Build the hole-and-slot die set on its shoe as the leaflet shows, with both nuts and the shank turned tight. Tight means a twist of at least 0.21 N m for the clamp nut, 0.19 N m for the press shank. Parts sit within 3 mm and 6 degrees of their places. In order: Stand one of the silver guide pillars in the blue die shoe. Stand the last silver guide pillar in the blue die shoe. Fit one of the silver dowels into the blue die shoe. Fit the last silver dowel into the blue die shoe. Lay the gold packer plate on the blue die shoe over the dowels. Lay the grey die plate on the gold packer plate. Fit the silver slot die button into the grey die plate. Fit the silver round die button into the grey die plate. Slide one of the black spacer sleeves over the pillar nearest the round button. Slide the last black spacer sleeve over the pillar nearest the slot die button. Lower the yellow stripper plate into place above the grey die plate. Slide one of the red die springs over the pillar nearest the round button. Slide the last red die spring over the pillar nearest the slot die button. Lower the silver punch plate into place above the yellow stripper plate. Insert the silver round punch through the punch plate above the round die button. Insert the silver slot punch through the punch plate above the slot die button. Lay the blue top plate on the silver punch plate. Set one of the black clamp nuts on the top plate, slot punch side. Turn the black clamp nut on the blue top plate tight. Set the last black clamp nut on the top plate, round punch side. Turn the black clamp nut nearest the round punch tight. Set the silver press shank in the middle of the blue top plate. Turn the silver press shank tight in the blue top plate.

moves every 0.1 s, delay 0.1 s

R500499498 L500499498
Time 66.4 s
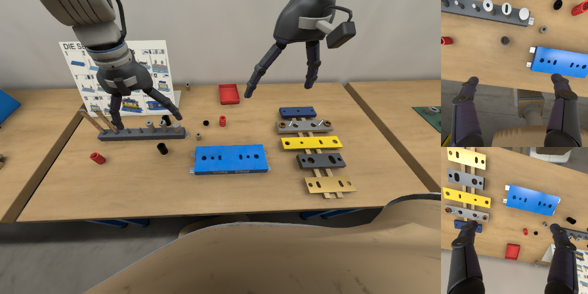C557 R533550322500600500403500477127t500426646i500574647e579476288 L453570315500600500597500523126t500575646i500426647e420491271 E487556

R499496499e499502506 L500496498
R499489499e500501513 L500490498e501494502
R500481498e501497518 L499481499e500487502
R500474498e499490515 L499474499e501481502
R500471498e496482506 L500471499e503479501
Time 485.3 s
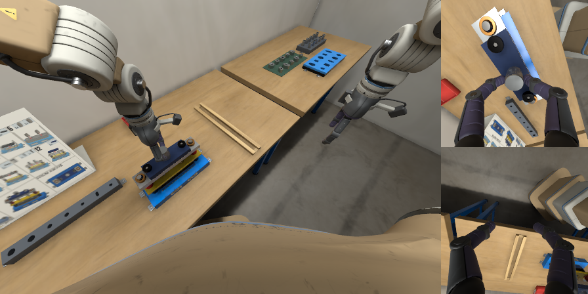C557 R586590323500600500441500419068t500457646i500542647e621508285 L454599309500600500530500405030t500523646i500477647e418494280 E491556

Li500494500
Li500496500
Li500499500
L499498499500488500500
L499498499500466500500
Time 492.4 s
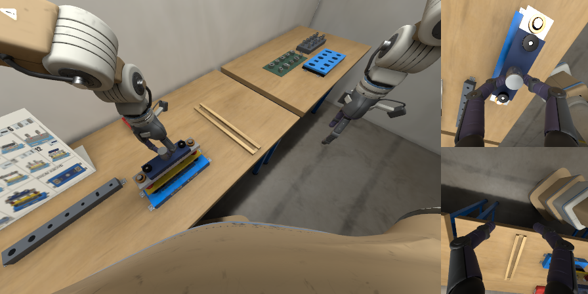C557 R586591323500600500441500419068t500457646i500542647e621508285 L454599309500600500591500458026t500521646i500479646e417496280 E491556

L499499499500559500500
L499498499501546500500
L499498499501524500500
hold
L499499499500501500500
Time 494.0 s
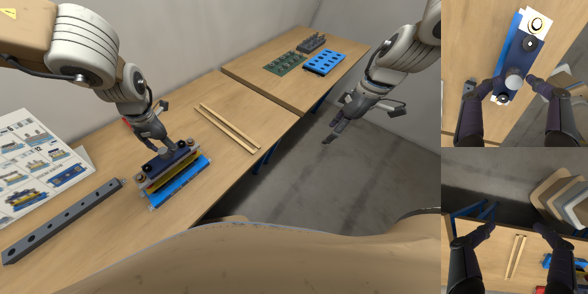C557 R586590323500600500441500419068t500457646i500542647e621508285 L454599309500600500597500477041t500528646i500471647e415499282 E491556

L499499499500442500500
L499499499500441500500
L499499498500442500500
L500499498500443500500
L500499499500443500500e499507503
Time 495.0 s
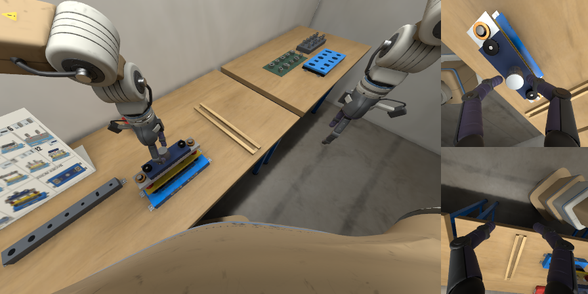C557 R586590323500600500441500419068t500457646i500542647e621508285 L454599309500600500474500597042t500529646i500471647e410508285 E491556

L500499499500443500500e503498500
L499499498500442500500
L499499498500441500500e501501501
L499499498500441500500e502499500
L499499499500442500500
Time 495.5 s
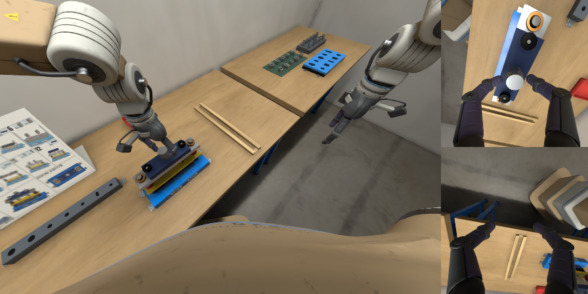C557 R586590323500600500441500419068t500457646i500542647e621508285 L454599309500600500404500528042t500529646i500471647e410509285 E491556

L499499499500442500500e501499500
L499499499500442499500
L499498498500442500500e500502501
L499499498500443500500e502498500
L499499499500443500500
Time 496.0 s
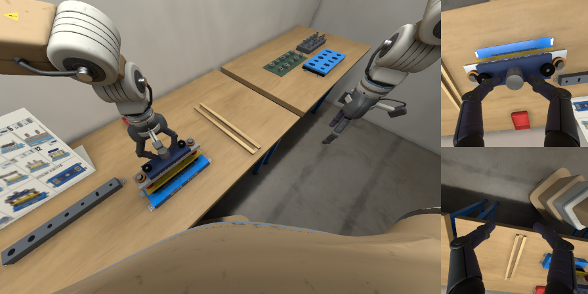C557 R586590323500600500441500419068t500457646i500542647e622508285 L454599309500600500427500432042t500529646i500471647e410509285 E491556

L500499499500445500500e500502501
L499499499500466500500
L499499498501486500500
hold
hold
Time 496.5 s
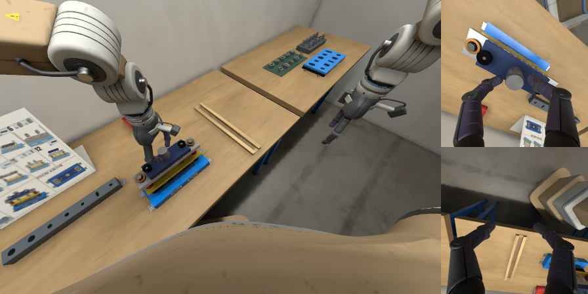C557 R586590323500600500441500419068t500457646i500542647e621508285 L454599309500600500481500402042t500529646i500471647e410509285 E491556

Lt500494500i500506500
Lt500498500i500503500
Lt500492498i500513497
Lt500495500i500505500
Li500500501
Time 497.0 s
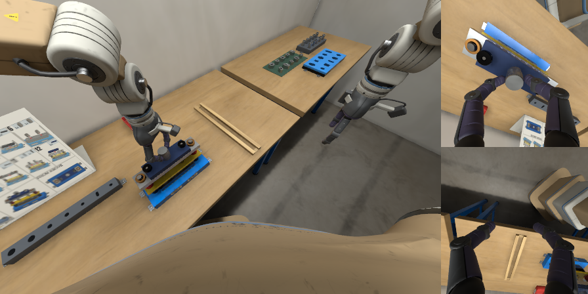C557 R586590323500600500441500419068t500457646i500542647e621508285 L454599309500600500481500402029t500523645i500478646e410509285 E491556

Lt500498500i500505499
Lt500491497i500517494
Lt500484493i500527488
L499499498t500483493i500528488
Lt500482493i500529488
L499498498500504500500
L499498498500523500500
L499499498500544500500
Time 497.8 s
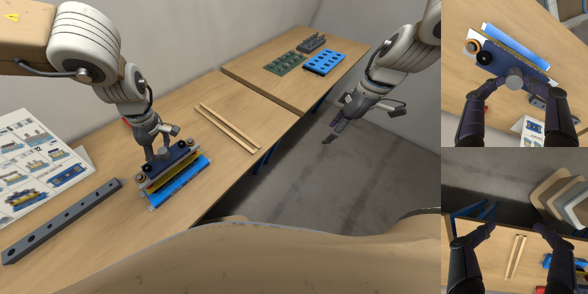C557 R586590323500600500441500419068t500457646i500542647e621508285 L454599309500600500476500403025t500521645i500479646e410509285 E491556

L499499498500556500500
L499498498500558500500e505492498
L499499498500558500500
L499499499500558500500
L499499499500557500500e507490497
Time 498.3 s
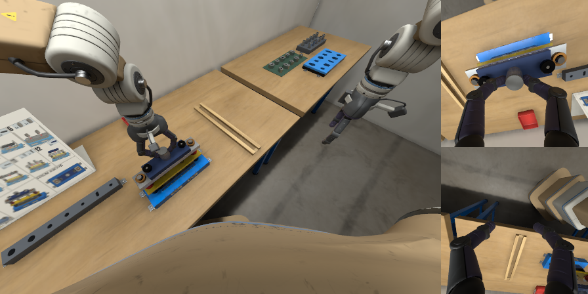C557 R586590323500600500441500419068t500457646i500542647e621508285 L454599309500600500409500458025t500521645i500479646e411506284 E491556

L499499499500557500500
L499498499500557500500
L499498499500558500500
L499499499500559500500
L500499498500559500500e509491497
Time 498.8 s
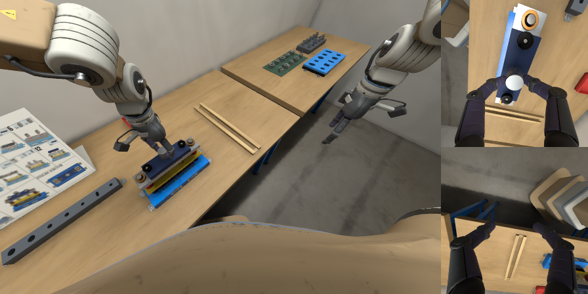C557 R586590323500600500441500419068t500457646i500542647e621508285 L454599309500600500423500563025t500521645i500480646e413501283 E491556

L500499498500558500500
L500499498501558500500
L500499499500558500500
L500499498500557500500
L500499498500559500500e503498500
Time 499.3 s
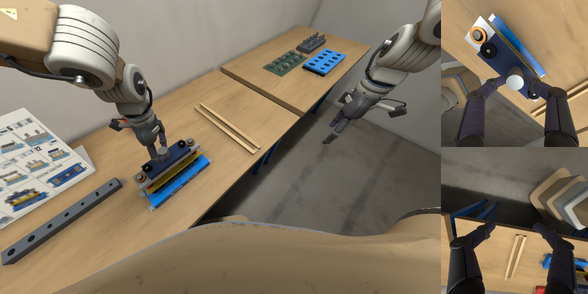C557 R586590323500600500441500419068t500457646i500542647e622508285 L454599309500600500504500600025t500522645i500480646e417497281 E491556

L500499498500559499500
L500499498500557499500e499502501
L500499498500557500500
L500499498500557500500e499503502
L500499498500558500500
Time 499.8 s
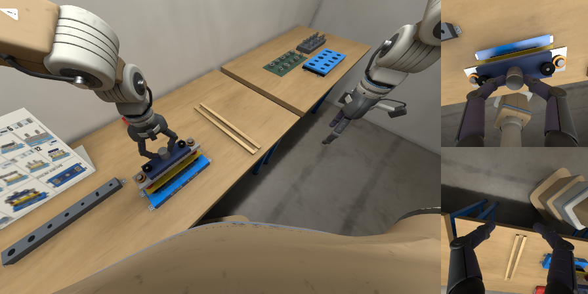C557 R586590323500600500441500419068t500457646i500542647e622508285 L454599309499600500592501539025t500521645i500480646e418496281 E491556

L500499498500559499500e497504502
L500499497500558500500
L499499497500558500500e499502501
L499499497500558500500
L499499497499557500500
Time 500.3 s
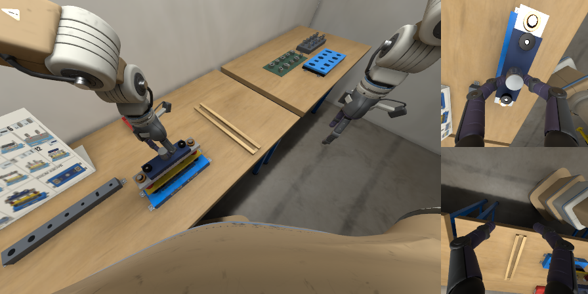C557 R586590323500600500441500419068t500457646i500542647e622508285 L454599309499600500585501448025t500521645i500479646e417496281 E491556

L499499497500554500500
L499499498500535500500
hold
L499499498499503500500
hold
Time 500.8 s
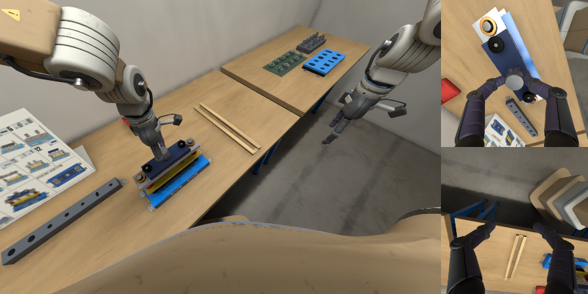C557 R586590323500600500441500419068t500457646i500542647e621508285 L454599309500600500530501405025t500521645i500479646e419495280 E491556

hold
Lt500486495i500522491
Lt500495499i500508498
Lt500501500i500499500
Lt500503500i500497500
Lt500505500i500496500
Lt500507500i500494500
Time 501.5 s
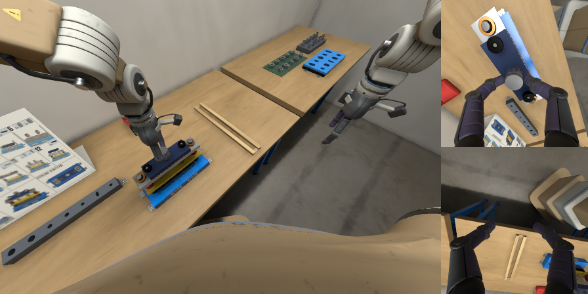C557 R586590323500600500441500419068t500457646i500542647e621508285 L454599309500600500530500404031t500524646i500476647e419495280 E491556

Lt500504500
Li500497500
L499499499501496500500
L499499499501477500500
L499499498500456499500
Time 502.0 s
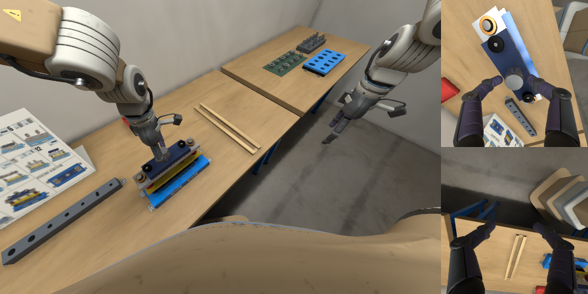C557 R586590323500600500441500419068t500457646i500542647e621508285 L454599309499600500535500406041t500529646i500471647e419495280 E491556

L499498499500445499500
L499498499500443500500
L499499498500442501500
L499499498500443500500
L499499499500442500500
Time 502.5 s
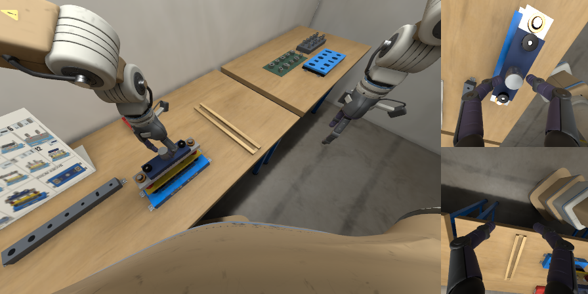C557 R586590323500600500441500419068t500457646i500542647e621508285 L454599309500600500597500476041t500529646i500471647e415499282 E491556

L499499499500442500500
L499499499500443500500
L499499498500444500500e498507503
L499499498500443500500
L499499498500442501500
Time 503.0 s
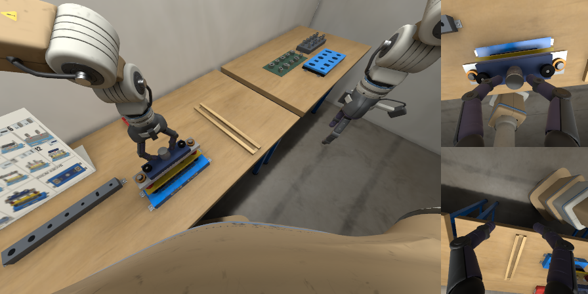C557 R586590323500600500441500419068t500457646i500542647e622508285 L454599309500600500571500571041t500529646i500471647e412504283 E491556

L499499499500443500500
L499499499500443500500
L499499499500443500500e499508503
L500499498500443500500
L500499498500443500500e502502501
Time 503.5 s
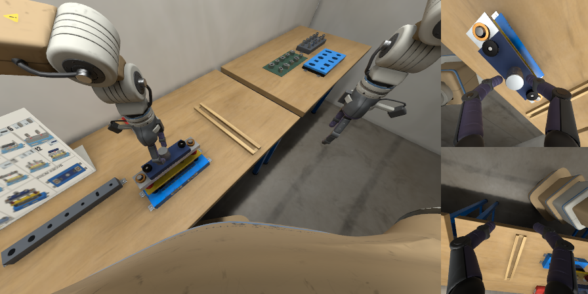C557 R586590323500600500441500419068t500457646i500542647e622508285 L454599309500600500475500597041t500529646i500471647e410508285 E491556

L499499498500443500500e503499500
L499499499500443500500
L499499499500443500500e501501501
L499499499500442500500e502499501
L499499498500442500500
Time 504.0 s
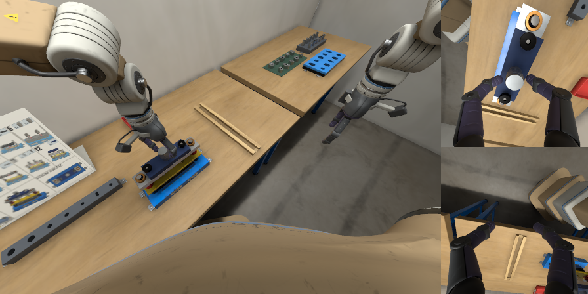C557 R586590323500600500441500419068t500457646i500542647e622508285 L454599309500600500404500529041t500529646i500471647e409509285 E491556

L499499498500443500500e501500500
L499499499500442500500
L499498499500443500500e500502501
L499499498500443499500e501499500
L499499498500442500500
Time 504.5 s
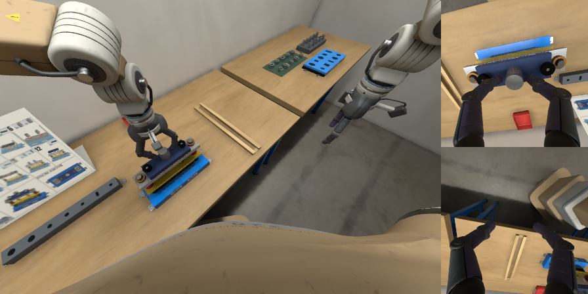C557 R586590323500600500441500419068t500457646i500542647e621508285 L454599309500600500432500426041t500529646i500471647e409509285 E491556

L499499498500446500500e500503501
L500499499500466500500
L499499499501486500500
hold
hold
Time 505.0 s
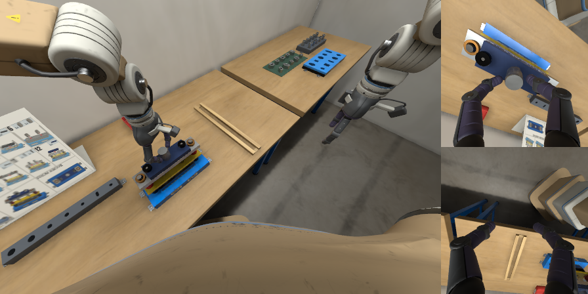C557 R586590323500600500441500419068t500457646i500542647e621508285 L454599309500600500478500402041t500529646i500471647e409510285 E491556

Lt500495500i500506500
L499499499t500499500i500504499
Lt500492498i500513496
L499499499t500496500i500505500
Li500498501
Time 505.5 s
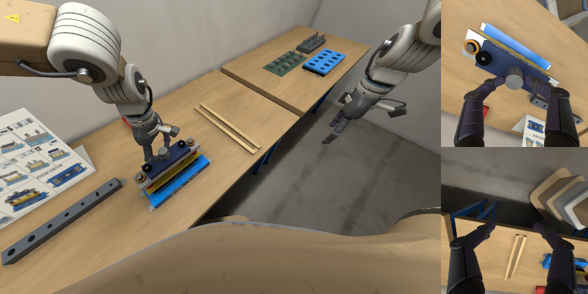C557 R586590323500600500441500419068t500457646i500542647e621508285 L454599309500600500478500402029t500523645i500478645e409510285 E491556

Lt500498500i500505499
Lt500490497i500517494
Lt500484494i500527489
Lt500483494i500526489
Lt500482493i500527488
L499499498500504500500
L499499498500522500500
L499499499500542500500
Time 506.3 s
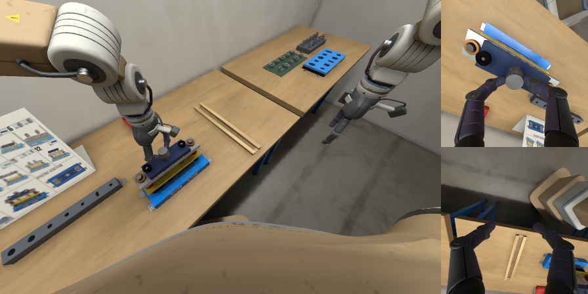C557 R586590323500600500441500419068t500457646i500542647e622508285 L454599309500600500476500403026t500522645i500479646e409510285 E491556

L499499498500553500500e504492498
L499499498500555500500
L499499498500555500500
L499499498500556500500
L499499498500556500500e506491497
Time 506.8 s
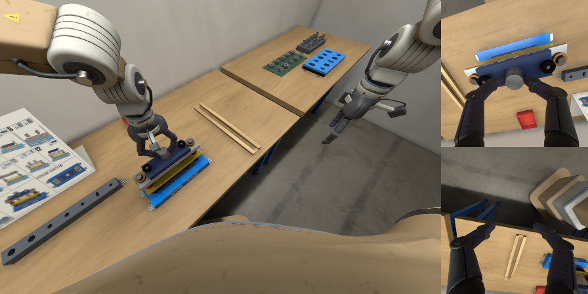C557 R586590323500600500441500419068t500457646i500542647e621508285 L454599309500600500410500455026t500521645i500479646e410506284 E491556

L499499498500555500500
L499499498500556500500
L499499499500556500500
L499499499500555500500e508491498
L499499498500556500500
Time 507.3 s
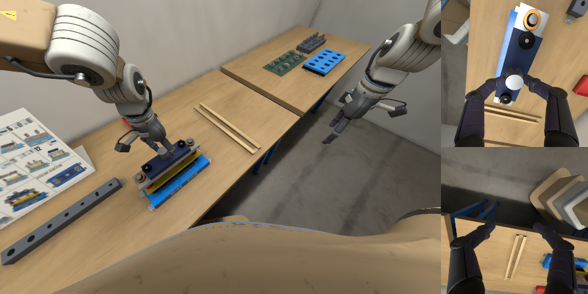C557 R586590323500600500441500419068t500457646i500542647e621508285 L454599309500600500414500551026t500521645i500479645e412502283 E491556

L499499498500555500500
L498499498500555500500
L498499499500555500500e508492497
L498499499500555500500
L499499498500555500500e503499500
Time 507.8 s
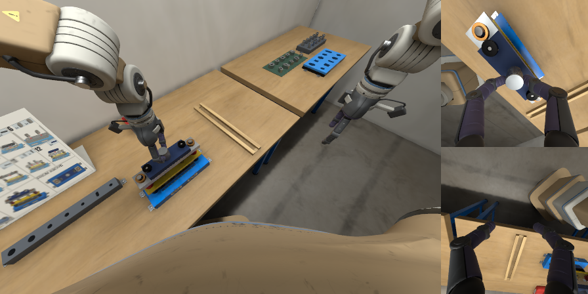C557 R586591323500600500441500419068t500457646i500542647e621508285 L454599309500600500496500600026t500521645i500479646e416498281 E491556

L499499499501551500500
L498499499500533500500
L498499499500514500500
L499499499
hold
